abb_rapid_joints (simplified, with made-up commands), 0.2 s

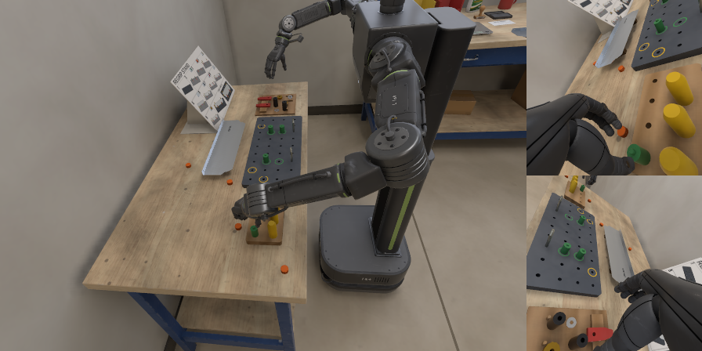R joints 31 90 -42 113 110 -50 -43, 421 -344 1036, 0 0 -100, 58 82 0, 81, tips 13 -10 103, 18 89 104, 3 90 105, -11 90 102, -24 88 86. L joints 53 84 -78 89 123 -41 -62, 448 438 939, 0 -1 -100, -70 71 -1, 35, tips 13 -15 105, 20 -64 106, 5 -63 105, -9 -33 56, -18 -33 50. Torso joints 809. Base. Camera 284 941 1593, 16 -72 -68, -99 -11 -11
T_ROB_R: MoveAbsJ [31.2,90.1,-41.8,112.8,110.4,-50.1,-42.5], v10, fine, tool0;
T_ROB_R: g_MoveTo 80.6;
T_ROB_R: Set_thumb [12.6,-10.5,103.3];
T_ROB_R: Set_index [17.7,89.1,104.2];
T_ROB_R: Set_middle [3.3,89.7,105.3];
T_ROB_R: Set_ring [-10.5,89.9,102.2];
T_ROB_R: Set_little [-23.6,87.9,85.7];
T_ROB_L: MoveAbsJ [53.0,84.2,-77.6,89.4,122.8,-41.2,-62.4], v10, fine, tool0;
T_ROB_L: g_MoveTo 35.5;
T_ROB_L: Set_thumb [12.8,-15.2,104.7];
T_ROB_L: Set_index [20.1,-63.6,105.8];
T_ROB_L: Set_middle [5.2,-63.0,105.1];
T_ROB_L: Set_ring [-8.7,-33.5,55.9];
T_ROB_L: Set_little [-17.6,-32.9,49.5];
Set_torso [809.0];
Set_base [0.0,0.0,0.0];

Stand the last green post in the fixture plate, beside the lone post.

T_ROB_R: MoveAbsJ [31.2,90.1,-41.8,112.9,110.4,-50.1,-42.5], v10, fine, tool0;
T_ROB_R: Set_thumb [12.5,-10.3,103.3];
T_ROB_R: Set_index [17.8,89.0,104.3];
T_ROB_R: Set_little [-23.7,87.8,85.8];
T_ROB_L: MoveAbsJ [52.7,83.9,-77.7,88.2,123.3,-41.2,-63.6], v30, fine, tool0;
T_ROB_L: Set_thumb [13.0,-14.9,104.7];
T_ROB_L: Set_index [19.9,-64.0,105.7];
T_ROB_L: Set_ring [-8.7,-33.4,55.8];
T_ROB_L: Set_little [-17.8,-32.9,49.5];
Set_base [0.0,0.1,0.0];
